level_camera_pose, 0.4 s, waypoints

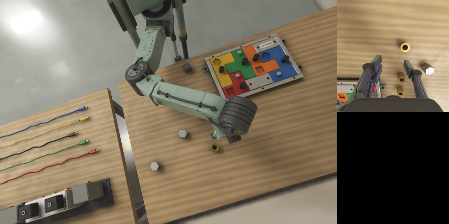R 90 667 116, 0 100 1, -96 0 -29, 56. Base. Camera 769, -16 94 29, 99 16 0
R522667279500600501404500471056 B500500500

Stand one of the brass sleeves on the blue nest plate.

R515678269500600500404500471056
